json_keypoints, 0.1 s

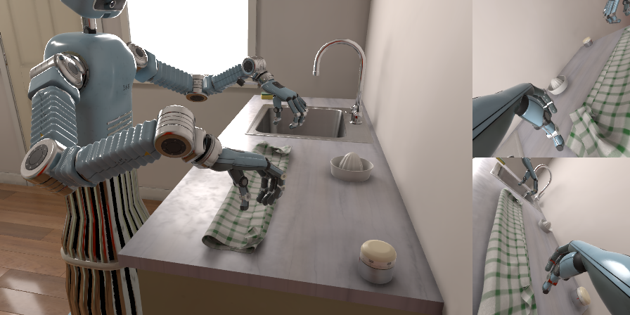R 591 -334 96, 12 -7 -99, 67 75 3, 30, tips 16 65 127, 25 112 127, 7 113 128, -11 113 122, -27 116 106. L 605 235 103, 2 -1 -100, -88 48 -2, 56, tips 16 -42 128, 25 -114 127, 6 -114 127, -11 -113 122, -28 -117 106. Camera 709 -1012 466, -21 91 -37, 98 22 0
{"right": {"points": [576.6, -325.0, 214.3, 574.7, -352.4, 94.8, 608.2, -314.8, 96.3], "thumb": [16.1, 65.5, 126.6], "index": [24.9, 112.3, 127.5], "middle": [6.7, 112.6, 127.5], "ring": [-11.2, 113.1, 122.1], "little": [-27.5, 116.0, 106.3]}, "left": {"points": [603.0, 236.1, 222.8, 572.2, 253.0, 102.0, 638.5, 216.7, 103.7], "thumb": [15.8, -42.1, 127.5], "index": [24.8, -114.2, 127.4], "middle": [6.3, -114.3, 127.1], "ring": [-11.3, -113.2, 122.2], "little": [-27.8, -116.5, 106.2]}}

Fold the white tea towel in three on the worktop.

{"right": {"points": [571.2, -321.4, 208.4, 574.4, -351.0, 89.4, 606.9, -312.5, 91.4], "thumb": [16.1, 65.7, 126.3], "index": [24.9, 112.7, 127.5], "middle": [6.7, 113.0, 127.4], "ring": [-11.2, 112.6, 122.1], "little": [-27.5, 116.2, 106.3]}, "left": {"points": [607.1, 225.8, 217.6, 580.1, 238.9, 96.8, 640.0, 210.7, 98.6], "thumb": [15.8, -52.0, 127.6], "index": [24.8, -113.2, 127.3], "middle": [6.3, -113.3, 127.1], "ring": [-11.3, -112.7, 122.2], "little": [-27.8, -115.6, 106.2]}}
